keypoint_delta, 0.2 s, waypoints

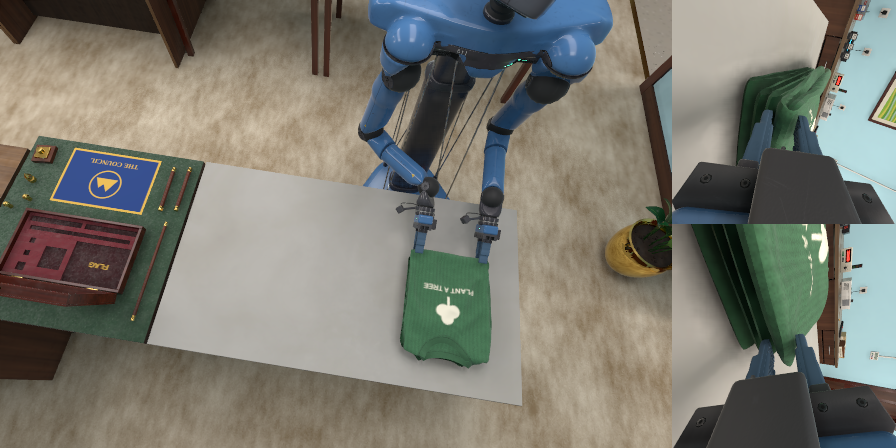R 350 1318 456, -14 43 -89, -6 -90 -42, 28. L 574 1320 421, -14 43 -89, -6 -90 -42, 28. Base. Camera 1396, 4 92 38, 100 -4 0

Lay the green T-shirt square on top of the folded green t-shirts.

R502496514501502501501502501 L502496513500502501500502502 B500500500
